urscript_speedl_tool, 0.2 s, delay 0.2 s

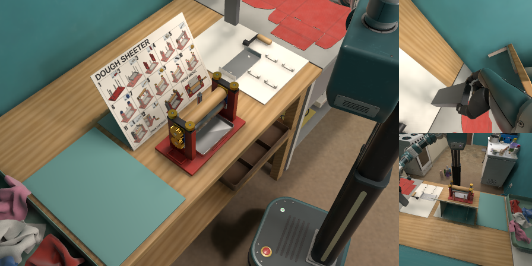R 137 1022 1478, 17 97 20, -76 0 65, 33, tips 14 15 124, 18 82 126, 7 44 64, -9 41 57, -21 40 52. Base. Camera 1220, 0 80 60, 100 0 0

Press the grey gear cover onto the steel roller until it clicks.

speedl(in_tool([0.133, -0.086, -0.098, -0.06, 0.01, -0.23]), a=5)
rq_move(208)
set_thumb([0.000, 0.000, 0.000])
set_index([0.000, 0.000, 0.000])
set_middle([0.000, 0.005, -0.002])
set_ring([0.000, 0.005, -0.005])
set_little([-0.003, 0.006, -0.006])
set_base([0.000, 0.000, 0.00])
